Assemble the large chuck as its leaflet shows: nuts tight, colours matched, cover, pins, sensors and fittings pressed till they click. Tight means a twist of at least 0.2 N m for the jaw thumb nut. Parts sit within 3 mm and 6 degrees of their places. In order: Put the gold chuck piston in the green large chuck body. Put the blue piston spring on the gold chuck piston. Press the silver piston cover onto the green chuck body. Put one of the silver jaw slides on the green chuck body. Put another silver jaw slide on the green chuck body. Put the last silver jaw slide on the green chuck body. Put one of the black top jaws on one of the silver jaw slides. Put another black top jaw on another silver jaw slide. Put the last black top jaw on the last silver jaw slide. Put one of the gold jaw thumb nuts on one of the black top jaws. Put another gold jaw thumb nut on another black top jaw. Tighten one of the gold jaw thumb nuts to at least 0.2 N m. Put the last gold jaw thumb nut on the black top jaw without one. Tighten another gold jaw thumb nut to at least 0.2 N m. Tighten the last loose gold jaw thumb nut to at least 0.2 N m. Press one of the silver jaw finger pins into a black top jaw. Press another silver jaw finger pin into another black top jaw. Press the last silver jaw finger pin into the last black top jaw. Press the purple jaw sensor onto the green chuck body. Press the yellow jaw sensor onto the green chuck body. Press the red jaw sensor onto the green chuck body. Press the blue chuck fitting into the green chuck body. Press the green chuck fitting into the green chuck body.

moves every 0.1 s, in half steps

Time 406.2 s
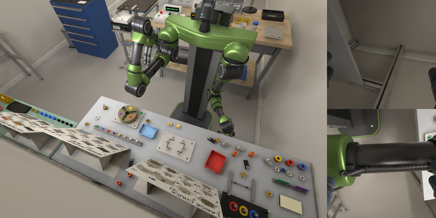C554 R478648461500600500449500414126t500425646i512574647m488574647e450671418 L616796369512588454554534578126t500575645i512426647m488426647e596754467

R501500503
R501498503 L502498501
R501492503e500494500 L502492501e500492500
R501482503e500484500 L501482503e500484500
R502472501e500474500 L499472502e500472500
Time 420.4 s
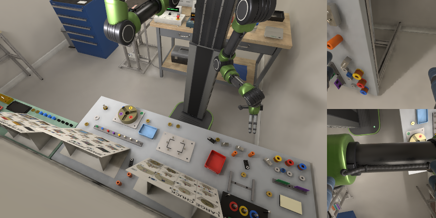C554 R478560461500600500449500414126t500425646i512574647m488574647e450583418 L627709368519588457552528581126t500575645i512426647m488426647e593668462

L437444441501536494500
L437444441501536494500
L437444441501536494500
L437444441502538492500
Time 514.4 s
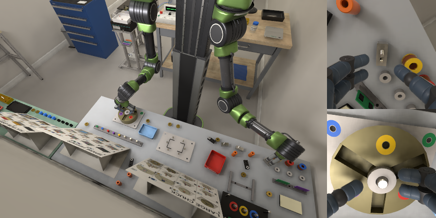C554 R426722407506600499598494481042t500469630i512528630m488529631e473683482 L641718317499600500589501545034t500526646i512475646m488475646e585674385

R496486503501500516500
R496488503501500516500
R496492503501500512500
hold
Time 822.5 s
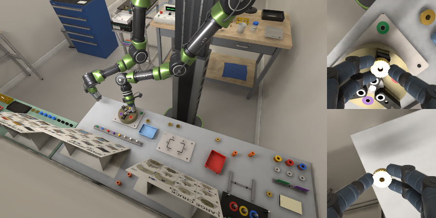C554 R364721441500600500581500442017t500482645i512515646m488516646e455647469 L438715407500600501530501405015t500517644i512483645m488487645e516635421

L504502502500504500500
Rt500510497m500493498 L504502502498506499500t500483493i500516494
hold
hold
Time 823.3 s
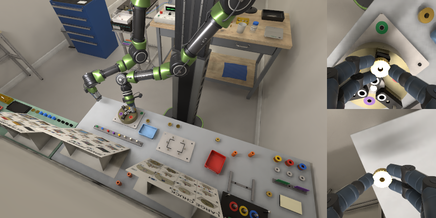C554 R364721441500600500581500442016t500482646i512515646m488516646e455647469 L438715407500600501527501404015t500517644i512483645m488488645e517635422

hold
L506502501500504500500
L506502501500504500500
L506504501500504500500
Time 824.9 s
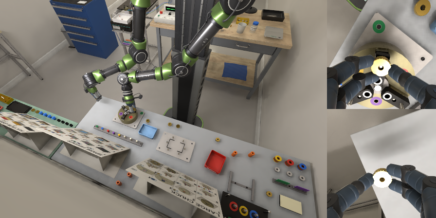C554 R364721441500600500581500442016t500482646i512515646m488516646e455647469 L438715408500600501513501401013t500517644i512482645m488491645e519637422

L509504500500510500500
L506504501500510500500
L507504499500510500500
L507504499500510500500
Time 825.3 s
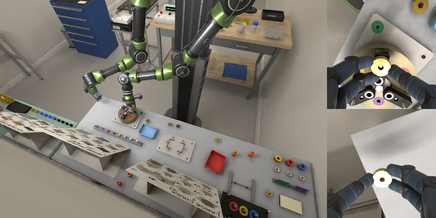C554 R364721441500600500581500442016t500482646i512515646m488516646e455647469 L438715408499600501508501400013t500517644i512482645m488491644e521637422

L507504499498508499500
L507504499498506499500i500520492
hold
L509502500500504500500
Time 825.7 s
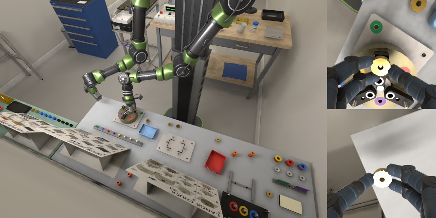C554 R364721441500600500581500442016t500482646i512515646m488516646e455647469 L438715408500600501505501400012t500516644i512482645m488491644e521638422

L509504500500504500500
L509504500500504500500
L507504499500504500500
L507504499500504500500
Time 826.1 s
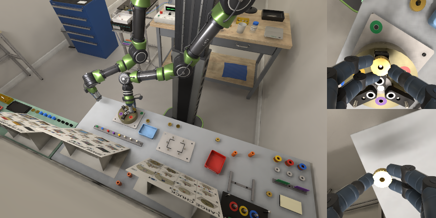C554 R364721441500600500581500442016t500482646i512515646m488516646e455647469 L438715408499600501503501400012t500516644i512482645m488492644e522638422

L507504499500504500500
L509502500498504499500
L509504500498504499500
L509504500499506497500i500521491m500506498
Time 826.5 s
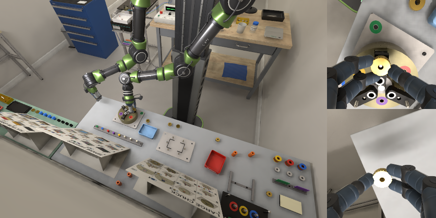C554 R364721441500600500581500442016t500482646i512515646m488516646e455647469 L438715408499600501501501400012t500516644i512482645m488492644e522638422

hold
L507504499500504500500
L507504499500504500500
Rt500510496i500493498 L509504500500504500500
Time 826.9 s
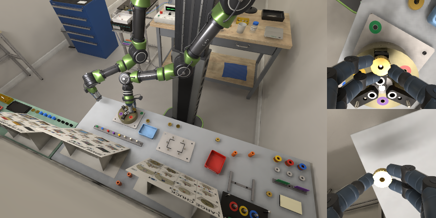C554 R364721441500600500581500442016t500482646i512515646m488516646e455647469 L438715408499600501499501400012t500516644i512482645m488492644e522638422

hold
L509504500500504500500
L507504499500506500500
Li500522491m500504499
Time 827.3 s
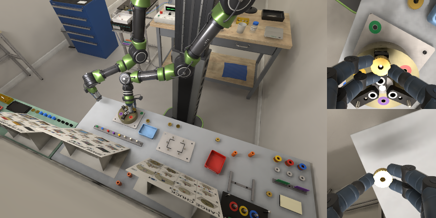C554 R364721441500600500581500442016t500483645i512516647m488516646e455647469 L438715408499600501498501400012t500516644i512482645m488492644e523638422

hold
L509504500498504499500
hold
L509504500499506497500
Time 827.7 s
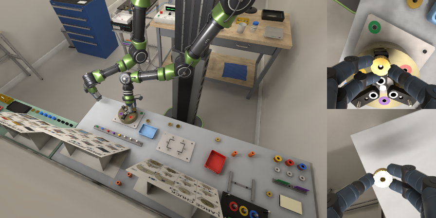C554 R364721441500600500581500442016t500483645i512516647m488516646e455647469 L438715408499600501496501400012t500516644i512482645m488492645e523639422

L507504499501504498500
hold
hold
hold
hold
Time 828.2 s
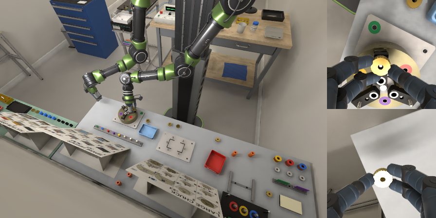C554 R364721441500600500581500442016t500483645i512516647m488516646e455647469 L437715408499600502495501400012t500516644i512481645m488492645e523639422

hold
hold
Ri500491497 Li500523489m500503499
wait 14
Lt500484494m500502500
hold
hold
L509502500
L509500500
hold
hold
L507502499498506499500
L507502499498508499500
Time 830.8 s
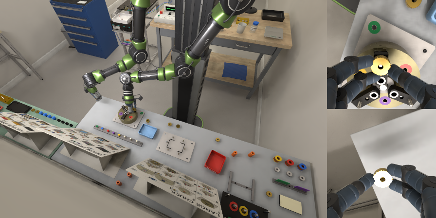C554 R364721441500600500581500442016t500483645i512516647m488516646e455647469 L438715408499600501494501400013t500516644i512481645m488492645e523639422

L509500500500510500500
L509500500500510500500
L507502499500510500500
L507502499498512499500t500483493i500524489m500503499
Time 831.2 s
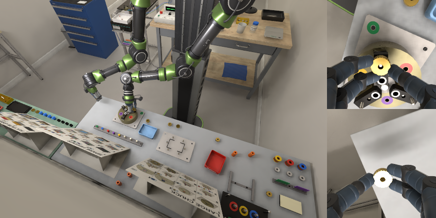C554 R364721441500600500581500442016t500483645i512516647m488516646e455647469 L438715408499600501489501401013t500516644i512481645m488492645e524639422

L507502499498512499500
L509502500501512498500
L507502499501510498500
L508502497501510498500
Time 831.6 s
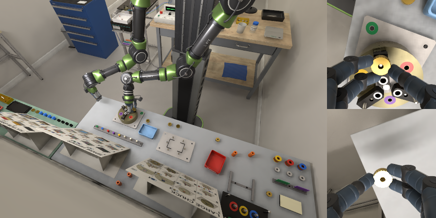C554 R364721441500600500581500442016t500483645i512516647m488516646e455647469 L437715408499600501484501401012t500516644i512481645m488493645e525640422

hold
Lt500483493m500501500
L509502500
hold
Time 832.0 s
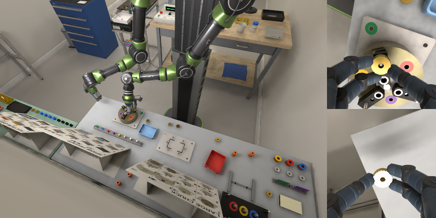C554 R364721441500600500581500442016t500483645i512516647m488516646e455647469 L437715408500600501482501402011t500516644i512481645m488493644e526640421

hold
Lm500499501
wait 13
Lm500498502
L504498500500500500500t500485494i500521491
Lt500494498i500509497m500499501
L507500499t500501500i500499500m500499500
L510502498498502499500t500502500i500499500m500498500
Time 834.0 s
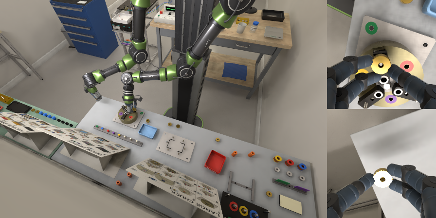C554 R364721441500600500581500442016t500483645i512516647m488516646e455647469 L437715408499600501482501402013t500517644i512480645m488493645e526640421

Lt500503500i500498500m500496500
Lt500504500i500497500m500495500
Lt500508500i500492500m500483501
Lt500507501i500492501m500479502
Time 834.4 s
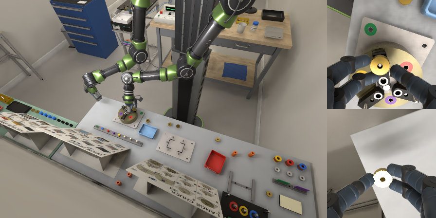C554 R364721441500600500581500442016t500483645i512516647m488516646e455647469 L438715408500600501481501402023t500522644i512476645m488488645e526640421

Li500496501m500479502
Li500501501m500489501
Li500503500m500499500
L504498502t500501500m500504500
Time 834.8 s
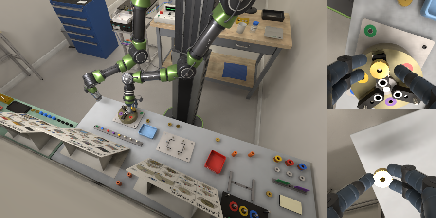C554 R364721441500600500581500442016t500483645i512516647m488516646e455647469 L438715408500600501481501402038t500526645i512473646m488470646e526640421

L506496501
L506496501500510500500
L506498501500524500500
L504500500500534500500
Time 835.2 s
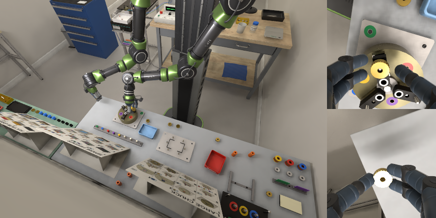C554 R364721441500600500581500442016t500483645i512516647m488516646e455647469 L439715408500600501476501403036t500527645i512474646m488474646e528641421

L507500499500540500500
L504498500499540502500
L504498500499542502500
L504498500499542502500
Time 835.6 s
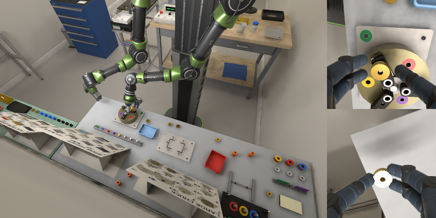C554 R364721441500600500581500442016t500483645i512516647m488516646e455647469 L439715407500600501455501411036t500527645i512474646m488474646e532643421

L504498500500542500500
L504500500500542500500
L503500499499540502500
L503500499499530502500
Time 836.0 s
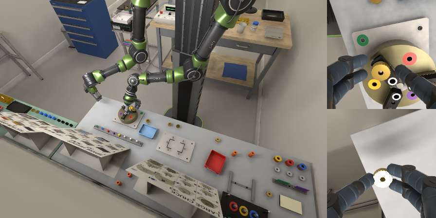C554 R364721441500600500581500442016t500483645i512516647m488516646e455647469 L439715407500600500435500424036t500527645i512474646m488474646e536644420

hold
hold
hold
L504498502
hold
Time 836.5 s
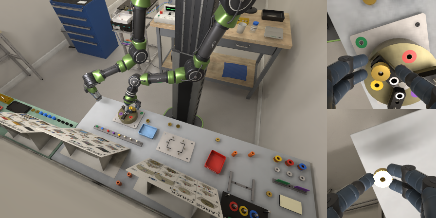C554 R364721441500600500581500442016t500483645i512516647m488516646e455647469 L439715407500600500429500429036t500527645i512474646m488474646e537644420

Rt500508497i500490496
hold
L502498501t500499500m500501500
L499498502t500495499i500503500m500503500
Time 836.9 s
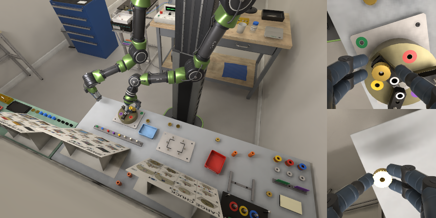C554 R364721441500600500581500442016t500482645i512515646m488516646e455647469 L439715407500600500429500429036t500527645i512474646m488474646e537644420

L498496504t500499500i500501500m500501500
Lt500497500i500502500m500503500
Lt500489497i500509498m500509498
Lt500500501i500500501m500500501
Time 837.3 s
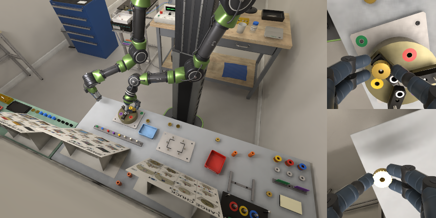C554 R364721441500600500581500442016t500482645i512515646m488516646e455647469 L439715408500600500429500429023t500520644i512479645m488480646e537644420

Lt500494498i500505499m500505499
Lt500504502i500498501m500498501
Lt500503501
hold
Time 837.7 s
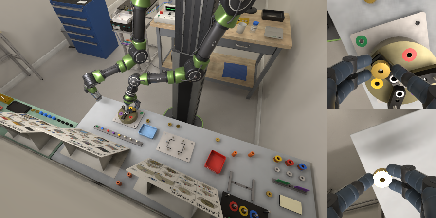C554 R364721441500600500581500442016t500482645i512515646m488516646e455647469 L439715408500600500429500429027t500523645i512478646m488479646e537644420

Lt500498500i500502500m500502500
Lt500495500i500504500m500505500
Li500504500
Lt500495500i500504500m500505500
Lt500501500i500504500m500501500
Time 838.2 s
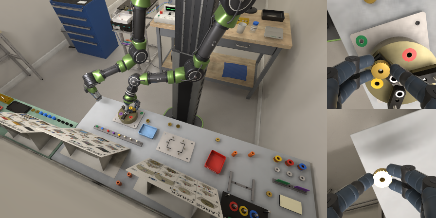C554 R364721441500600500581500442016t500482645i512515646m488516646e455647469 L439715408500600500429500429020t500519646i512482646m488482647e537644420

Li500504500
Li500504500m500500499
Lt500496499i500501500m500503499
Lt500487495i500507497m500510497
Lt500481493i500512495m500514496
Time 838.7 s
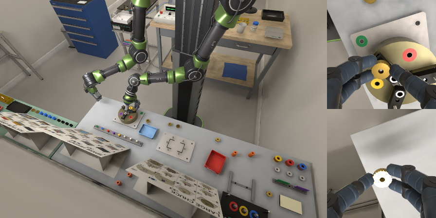C554 R364721441500600500581500442016t500482645i512515646m488516646e455647469 L439715408500600500429500429016t500518645i512486646m488483646e537644420

Lt500483493
Lt500485494m500513495
Rt500509497i500492497 Lm500514495
hold
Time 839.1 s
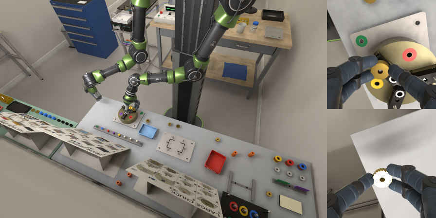C554 R364721441500600500581500442016t500482645i512515646m488516646e455647469 L439715408500600500429500429015t500517645i512486646m488483647e537644420

hold
L503498499500512500500
L503498499498524499500
L503498499498532499500
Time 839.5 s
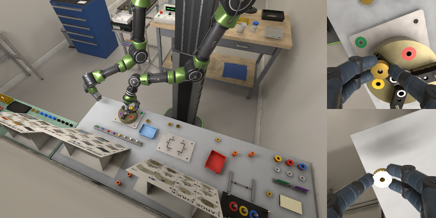C554 R364721441500600500581500442016t500482645i512515646m488516646e455647469 L439715408500600500424500435015t500517645i512486646m488483647e537644420

L502498501500536500500
L502498501500536500500t500483493i500512495m500516494
L502498501500538500500t500481492i500514494m500517493
L502498501499538502500t500479490i500516493m500519492
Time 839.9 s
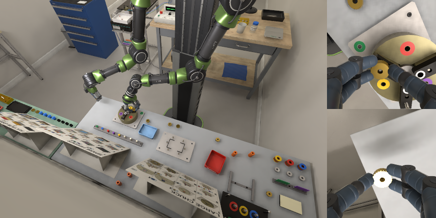C554 R364721441500600500581500442016t500482645i512515646m488516646e455647469 L439715408501600500413501452015t500517645i512486646m488483647e539645419

L502498501499536502500
L502496501501526503500i500515494
hold
Lt500481491i500509496m500522490
